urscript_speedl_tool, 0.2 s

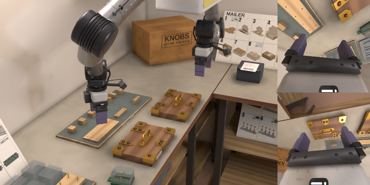R 266 640 1581, 0 100 0, -41 0 -91, 94. L -152 701 1301, 0 100 0, 30 0 -95, 94. Base. Camera 1648, 0 43 90, 100 1 0

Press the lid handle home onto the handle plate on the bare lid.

halt
